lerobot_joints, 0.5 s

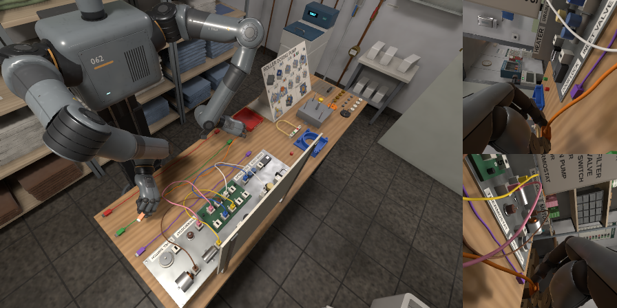R joints 93 26 -129 114 -134 98 -59, 395 -213 83, 9 -66 -75, 97 -12 22, 0, tips 12 35 123, 24 58 125, 6 45 64, -13 42 57. L joints 85 52 -130 120 -151 96 -67, 395 330 79, 2 67 -74, -96 -20 -21, 2, tips 15 -33 123, 25 -59 125, 6 -45 64, -13 -42 57. Torso joints 799. Base. Camera 791 -278 858, -36 49 -79, 75 66 8
{"right_j1.pos": 92.9, "right_j2.pos": 25.8, "right_j3.pos": -129.1, "right_j4.pos": 114.1, "right_j5.pos": -133.5, "right_j6.pos": 98.0, "right_j7.pos": -58.6, "right_grip.pos": 0, "right_thumb_x.pos": 11.8, "right_thumb_y.pos": 34.6, "right_thumb_z.pos": 123.1, "right_index_x.pos": 24.4, "right_index_y.pos": 57.7, "right_index_z.pos": 124.8, "right_middle_x.pos": 5.6, "right_middle_y.pos": 44.8, "right_middle_z.pos": 63.5, "right_ring_x.pos": -13.4, "right_ring_y.pos": 41.5, "right_ring_z.pos": 57.2, "left_j1.pos": 85.1, "left_j2.pos": 51.7, "left_j3.pos": -129.9, "left_j4.pos": 120.4, "left_j5.pos": -151.5, "left_j6.pos": 96.3, "left_j7.pos": -67.4, "left_grip.pos": 2, "left_thumb_x.pos": 15.0, "left_thumb_y.pos": -33.2, "left_thumb_z.pos": 123.4, "left_index_x.pos": 24.6, "left_index_y.pos": -58.8, "left_index_z.pos": 124.9, "left_middle_x.pos": 5.6, "left_middle_y.pos": -44.6, "left_middle_z.pos": 63.6, "left_ring_x.pos": -13.4, "left_ring_y.pos": -41.5, "left_ring_z.pos": 57.3, "t1.pos": 799.1, "forward.pos": 0.0, "left.pos": 0.0, "turn_left.pos": 0.0}

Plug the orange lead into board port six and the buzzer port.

{"right_j1.pos": 106.3, "right_j2.pos": 44.5, "right_j3.pos": -122.8, "right_j4.pos": 121.9, "right_j5.pos": -129.8, "right_j6.pos": 80.5, "right_j7.pos": -62.5, "right_grip.pos": 0, "right_thumb_x.pos": 18.7, "right_thumb_y.pos": 54.8, "right_thumb_z.pos": 116.3, "right_index_x.pos": 22.5, "right_index_y.pos": 37.5, "right_index_z.pos": 115.9, "right_middle_x.pos": 5.6, "right_middle_y.pos": 45.0, "right_middle_z.pos": 63.5, "right_ring_x.pos": -13.4, "right_ring_y.pos": 42.0, "right_ring_z.pos": 56.8, "left_j1.pos": 100.5, "left_j2.pos": 69.3, "left_j3.pos": -125.5, "left_j4.pos": 130.4, "left_j5.pos": -143.0, "left_j6.pos": 78.4, "left_j7.pos": -72.0, "left_grip.pos": 0, "left_thumb_x.pos": 19.7, "left_thumb_y.pos": -49.7, "left_thumb_z.pos": 118.1, "left_index_x.pos": 23.5, "left_index_y.pos": -42.6, "left_index_z.pos": 117.7, "left_middle_x.pos": 5.6, "left_middle_y.pos": -44.8, "left_middle_z.pos": 63.3, "left_ring_x.pos": -13.4, "left_ring_y.pos": -42.5, "left_ring_z.pos": 56.3, "t1.pos": 798.8, "forward.pos": 0.0, "left.pos": 0.0, "turn_left.pos": 0.0}
